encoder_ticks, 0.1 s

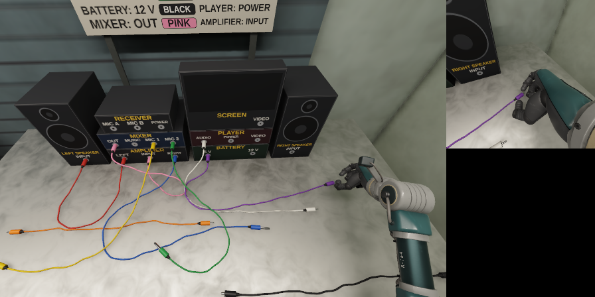R joints -9 30 27 110 -143 65 -140, 482 -405 88, 35 39 -85, 74 -67 -1, 13, tips 17 27 106, 17 66 108, 7 44 74, -10 40 66, -22 39 59. Torso joints 712. Base. Camera 131 -9 652, 67 -3 -74, -5 -100 0
1949,2387,2355,3302,427,2792,459,13,17,27,106,17,66,108,7,44,74,-10,40,66,-22,39,59,712,0,0,2048

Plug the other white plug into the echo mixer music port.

1978,2377,2312,3233,402,2736,448,13,17,27,106,17,66,108,7,44,74,-10,40,66,-21,39,59,712,0,0,2048
